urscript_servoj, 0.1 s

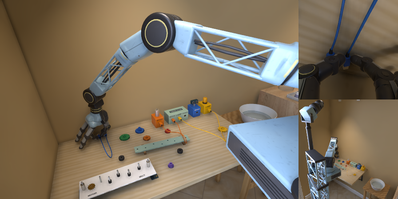R joints -49 69 5 61 -10 39 -64, 632 711 25, 13 14 -98, -51 86 5, 8, tips 0 -17 175, 30 112 167, 0 14 177, -30 112 167. Torso joints 587. Camera -198 491 610, 90 -9 -43, -14 -99 -7
servoj([-0.8516, 1.2102, 0.0949, 1.0706, -0.1660, 0.6777, -1.1095])
rq_move(242)
set_thumb([0.000, -0.017, 0.175])
set_index([0.030, 0.112, 0.167])
set_middle([0.000, 0.014, 0.177])
set_ring([-0.030, 0.112, 0.167])
set_torso([0.587])

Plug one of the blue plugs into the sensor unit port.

servoj([-0.8494, 1.2151, 0.0989, 1.0692, -0.1633, 0.6749, -1.1114])
rq_move(255)
set_thumb([0.000, 0.006, 0.163])
set_index([0.030, 0.104, 0.172])
set_middle([0.000, -0.020, 0.158])
set_ring([-0.030, 0.104, 0.172])
